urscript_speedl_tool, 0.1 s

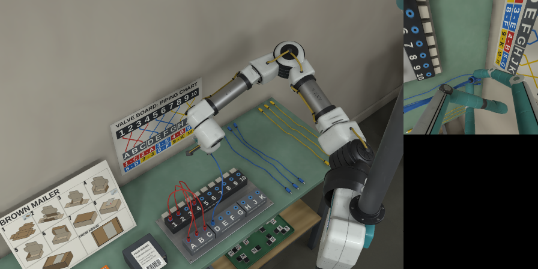R -1 1324 1138, -3 84 54, -7 -54 84, 39, tips 0 54 154, 12 5 201, -10 4 199. Base. Camera 1565, -1 74 67, 100 2 0

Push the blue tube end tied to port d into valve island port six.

speedl(in_tool([0.006, -0.085, 0.054, 0.85, 0.00, -0.01]), a=5)
rq_move(219)
set_thumb([0.000, 0.000, 0.000])
set_index([0.000, 0.000, 0.000])
set_middle([0.000, 0.000, 0.000])
set_base([0.000, 0.000, 0.00])
